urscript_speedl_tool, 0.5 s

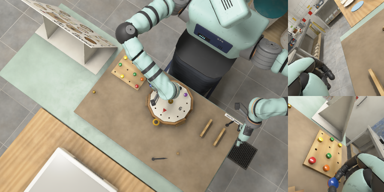R 52 1210 359, -1 100 0, -55 -1 84, 6, tips 15 25 90, 15 51 92, 5 38 53. L 427 1147 107, 0 100 0, 27 0 96, 24, tips 14 -14 90, 13 -65 92, 5 -36 62. Base. Camera 1289, 1 97 24, 100 -1 0

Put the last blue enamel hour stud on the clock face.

speedl(in_tool([-0.115, -0.190, 0.000, -0.01, 0.00, -0.32]), a=5) # right
rq_move(255) # right
set_thumb([0.000, 0.000, 0.000]) # right
set_index([0.000, 0.000, 0.000]) # right
set_middle([0.000, 0.000, 0.000]) # right
speedl(in_tool([-0.001, 0.000, 0.000, 0.00, 0.00, 0.00]), a=5) # left
rq_move(176) # left
set_thumb([0.000, 0.000, 0.000]) # left
set_index([0.000, 0.000, 0.000]) # left
set_middle([0.000, 0.000, 0.000]) # left
set_base([0.000, 0.000, 0.000])
